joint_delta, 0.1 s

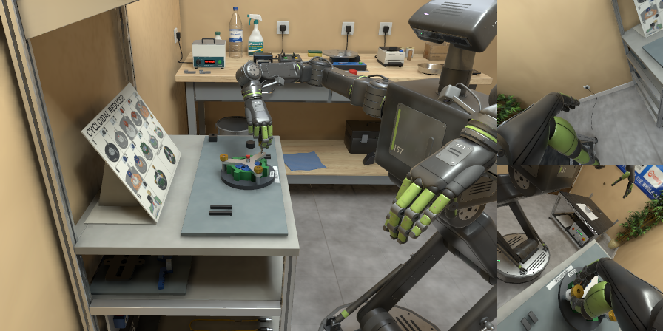R joints 93 87 -87 102 126 -85 -72, 350 -373 105, -1 -1 -100, 3 100 -1, 19, tips 16 29 124, 24 62 126, 6 63 124, -10 43 56, -22 42 51. L joints 117 80 -73 130 -87 97 -130, 350 305 261, -1 0 -100, -100 -1 1, 96, tips 15 12 123, 21 -106 124, 4 -106 125, -13 -107 122, -28 -104 102. Torso joints 360. Base. Camera 781 691 618, -30 -83 -46, -94 34 1

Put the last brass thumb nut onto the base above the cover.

R497498498498499504496485t501511497i499494498m500496498r500500500l501499500 B500500500
